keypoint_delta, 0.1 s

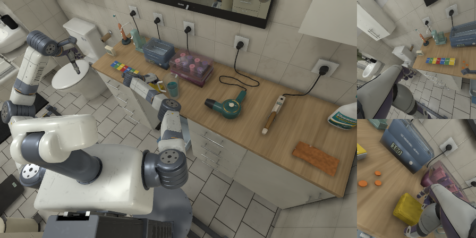R -273 885 803, 20 98 4, 57 -14 81, 55, tips 15 0 124, 15 94 126, 7 44 74, -10 40 66, -21 39 59. L -576 567 706, 0 100 0, 21 0 -98, 96, tips 15 12 123, 21 -106 124, 4 -106 125, -13 -107 122, -28 -104 102. Base. Camera 1756, -11 85 51, 99 13 0

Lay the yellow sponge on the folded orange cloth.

R500505500503500504498501497t500500500i500500500m500500500r500500500l500500500 L500500500 B500500500
